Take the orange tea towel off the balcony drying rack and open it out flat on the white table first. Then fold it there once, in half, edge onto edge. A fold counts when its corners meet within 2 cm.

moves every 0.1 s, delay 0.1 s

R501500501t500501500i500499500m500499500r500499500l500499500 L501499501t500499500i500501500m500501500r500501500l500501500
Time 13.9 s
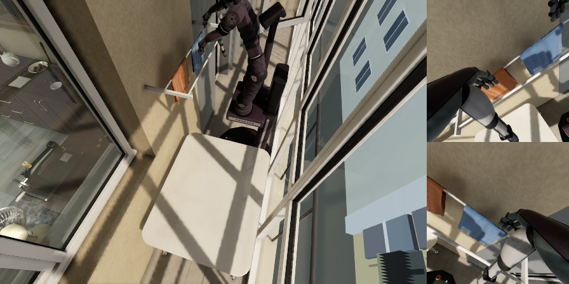C556 R502680595500600500405500530114t515476637i521609641m504609641r487610636l472611618e570700622 L500680522500600500595500470114t515524637i521391641m504391641r487390636l472389618e568704508

R501499498499498500500t500511502i500488500m500488500r500488500l501490503 L501500499500499501500t500489502i500512500m500512500r500512500l501510503
R501498494497494501500 L500500497501498502500
R501497488495488501500t500517502i500489500m500488500r500488500l500485501 L500501493502495504500t500483502i500512500m500512500r500512500l500515501
R502497483492484502500t500514500i500488500m500488500r500488500l500488500 L500501489502493505500t500486500i500512500m500512500r500512500l500512500
R502496479491480502500t500512500i500488500m500488500r500488500l500490499 L500501487502492507500t500488500i500512500m500512500r500512500l500510499
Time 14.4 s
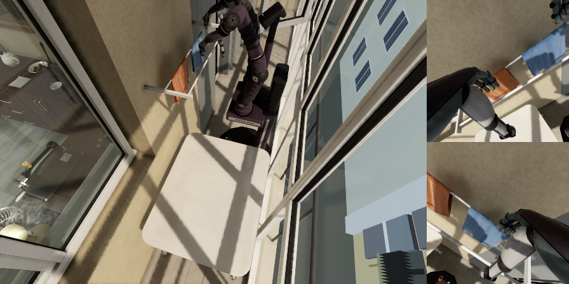C556 R502679592500600497402500522090t515491640i521596641m504596641r487597636l473596621e570700623 L499680521498600501596503473090t515509640i521404641m504404641r488403636l473404621e569705507

R502495477490479502500t500510500i500488500m500488500r500488500l500489500 L500502485503491507500t500490500i500512500m500512500r500512500l500511500
R501495476489478502500t500511500i500488500m500488500r500488500l500488500 L500502485503491508500t500489500i500512500m500512500r500512500l500512500
R501495476489478502500t500511500i500488500m500488500r500488500l500488500 L500503485503491508500t500489500i500512500m500512500r500512500l500512500
R501495477489479503500t500508500i500488500m500488500r500488500l500490500 L500502485503492508500t500492500i500512500m500512500r500512500l500510500
R501496477489479503500t500505500i500495500m500495500r500495500l500495500 L500502485503491507500t500495500i500505500m500505500r500505500l500505500
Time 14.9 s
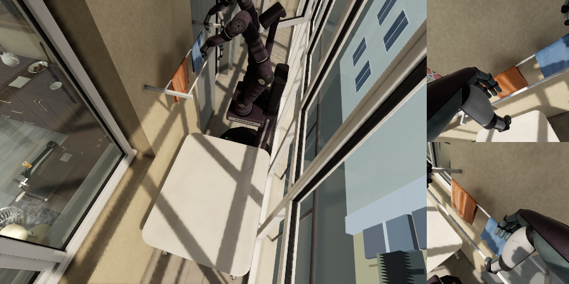C556 R502678580500598482401498489049t515510640i521574641m504574641r488575636l473576621e571699628 L498681514486599505598515487049t515490640i521426641m504426641r488425636l473424621e580708505

R501496476489479502500t500504500i500495500m500495500r500495500l500496500 L500502485503491507500t500496500i500504500m500505500r500505500l500504500
R500496476489478502500t500498500m500498500r500498500 L500503485503491507500t500502500i500503500m500502500r500502500
R500495476489478502500t500510499i500490498m500494499l500499500 L500502485503492508500t501490499i500510498m500506499l500501500
R501496476489478502500t500501500i500499500m500499500 L500502485503492508500t500499500i500501500m500501500
R503498474490479503500t500507499i500497499m500498499 L501502483503492509500t500491499i500503499m500502499
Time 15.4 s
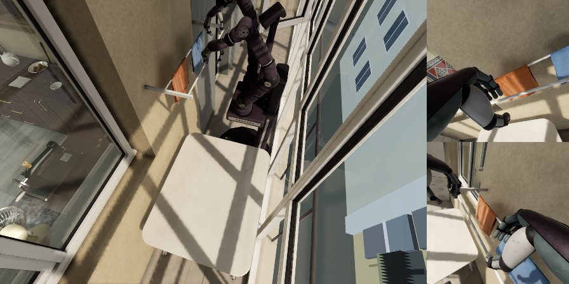C556 R502676570505595470408492462036t515516640i521565640m504568640r488570636l473573621e570700630 L498682508476597507597524499036t516484640i521435640m504432640r488430636l473427621e586711504

R505501472491480503500t500497500i500505501m500502500 L503502480502493509500t499503500i500495501m500498500
R511505467493480503500 L506502474502494511500
R516509462495482503500 L509501468502496513500
R523514456497483504500 L512501461502498516500
R529519451499484505500 L515501455501501518500
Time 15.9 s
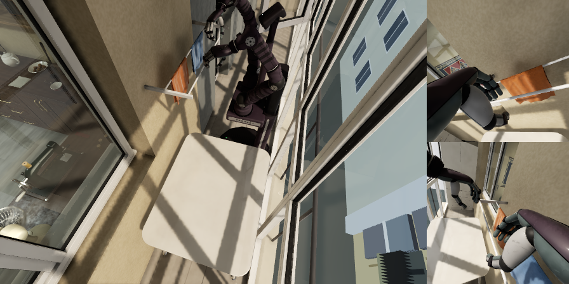C556 R506678556511592462422484439040t515515639i521570641m504569640r488570636l473573621e569700632 L498683498462592508592538508040t515485639i521431641m504431640r488430636l473427621e596716503

R534523447500485506500 L518501452500502519500
R536525445500485506500 L519501449500503520500
R533524450501487506500 L517501453500502518500
R528520458501489505500 L514501460500502515500
R519514472500493503500 L509500473500501511500
